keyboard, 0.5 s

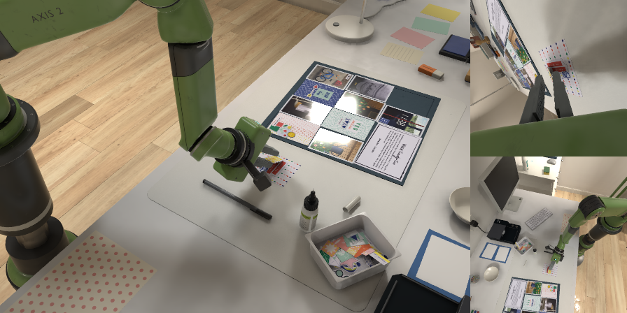R 76 654 674, 55 67 50, -49 75 -45, 16. Camera 683, 0 69 72, 100 0 0

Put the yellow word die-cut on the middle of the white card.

> a8 f1 s6 z5
